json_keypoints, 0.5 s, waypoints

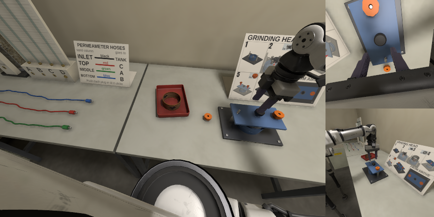R 633 -229 141, 1 -1 -100, -99 -12 -1, 50. Base. Camera 242 22 490, 59 18 -78, 29 -96 0
{"arm": {"points": [632.6, -228.6, 261.1, 668.1, -225.1, 141.3, 598.6, -233.6, 140.9]}, "base": [0.0, 0.0, 0.000]}

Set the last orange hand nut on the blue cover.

{"arm": {"points": [620.4, -122.2, 259.5, 633.2, -89.6, 139.5, 606.5, -154.3, 139.5]}, "base": [0.1, 0.3, 0.000]}
